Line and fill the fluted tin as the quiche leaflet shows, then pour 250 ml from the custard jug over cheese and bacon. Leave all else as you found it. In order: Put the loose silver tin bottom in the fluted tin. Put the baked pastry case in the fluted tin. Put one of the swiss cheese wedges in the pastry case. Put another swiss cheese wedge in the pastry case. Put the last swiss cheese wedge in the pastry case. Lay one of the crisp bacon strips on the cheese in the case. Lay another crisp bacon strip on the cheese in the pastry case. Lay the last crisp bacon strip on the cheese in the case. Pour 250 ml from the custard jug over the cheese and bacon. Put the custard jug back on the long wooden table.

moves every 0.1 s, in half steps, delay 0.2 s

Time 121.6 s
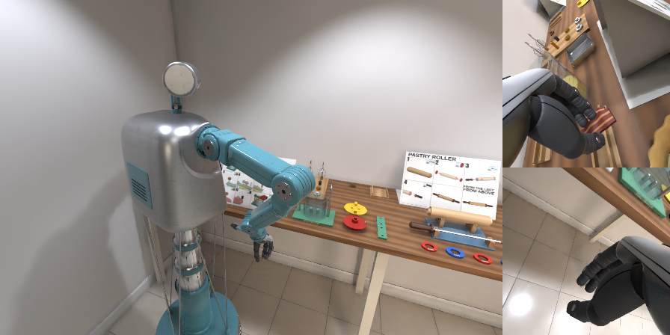C522 R510680448488598487567517572024t515527625i521567626m504567625e529574399 L454650613499600501400499507019t515472624i521438625m504437625e366588599

L435508422498454500500
L436520426498452500500
L443534433498452500500
L453544447498454500500
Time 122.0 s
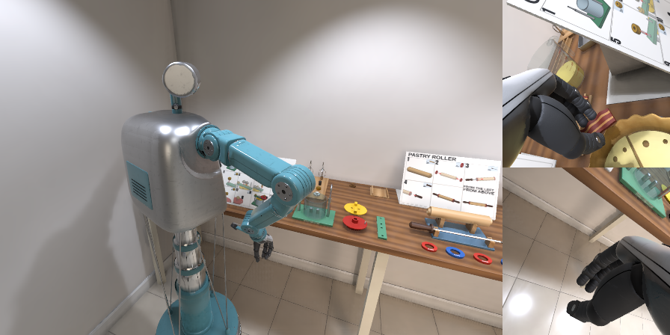C522 R510680448488598487567517572024t515527625i521567626m504567625e529574399 L442649599499600501403500477019t515472624i521438625m504437625e348581593

L471538465500464500500
L485526482500476500500
L493514493
hold
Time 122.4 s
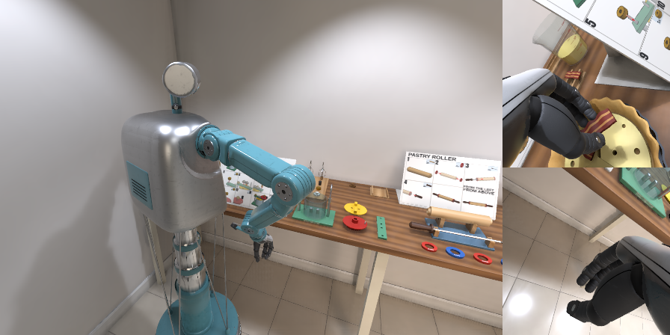C522 R510680448488598487567517572024t515527625i521567626m504567625e529574399 L432657587500600500416500446019t515472624i521438625m504437625e343584589

L500500500500500500500
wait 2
L502518500
L502538500500498500500
L500552500
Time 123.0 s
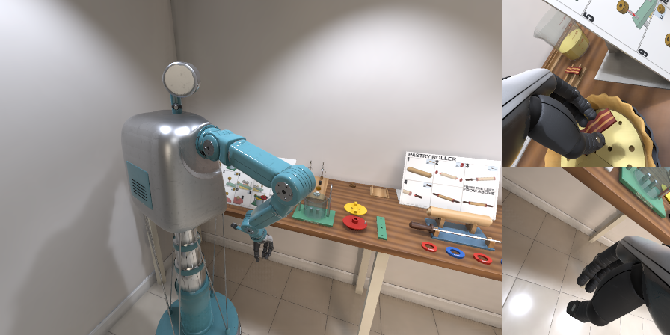C522 R510680448488598487567518572024t515527625i521567626m504567625e529574399 L431658586500600500417500443019t515472624i521438625m504437625e343585588

L500554500500498500500t502488497i500507498m500504498
L500544500
L500530500
L500516500
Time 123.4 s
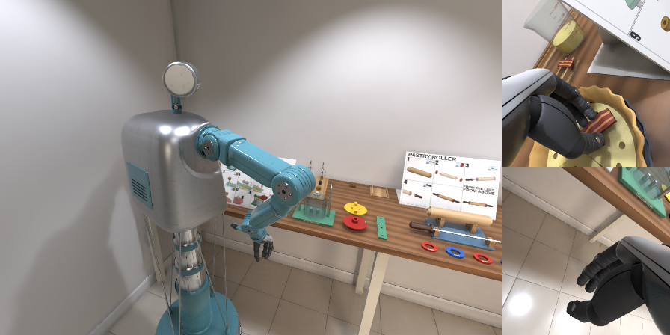C522 R510680448488598487567518572024t515527625i521567626m504567625e529574399 L431668586500600500418500443019t515472624i521438625m504437625e345591586

hold
hold
hold
hold
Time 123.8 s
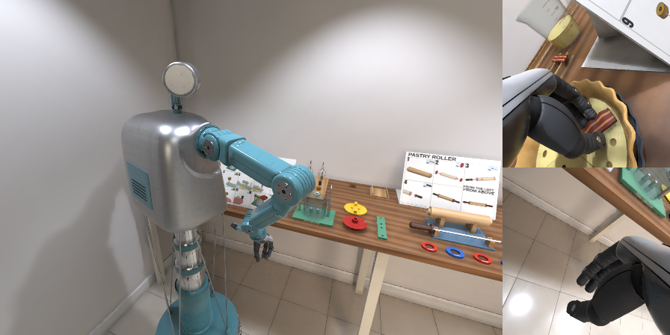C522 R510680448488598487567518572024t515527625i521567626m504567625e529574399 L431672586500600500418500442019t516472624i521438625m504438625e345594586

hold
L500500502
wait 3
Lt500494498i500504499m500502499
Lt500501500i500501500m500501500
Li500499500m500499500
Lt500501500i500498500m500498500
Lt500501500i500497500m500497500
